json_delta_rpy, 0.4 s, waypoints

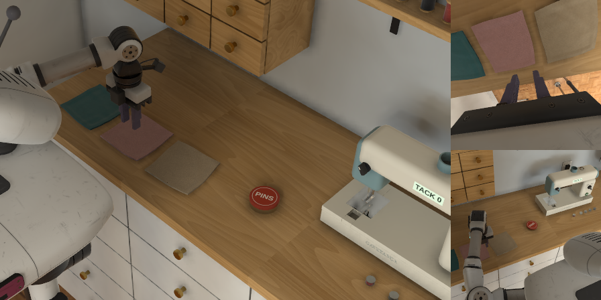R 633 233 112, 0 0 -100, 1 -100 0, 30. Camera -275 -876 1297, 56 49 -67, 68 -73 3

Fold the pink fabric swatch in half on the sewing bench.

{"arm": {"position": {"x": 40.2, "y": 107.9, "z": -58.0}, "rotation": {"roll": 0.4, "pitch": 0.0, "yaw": 0.4}}}
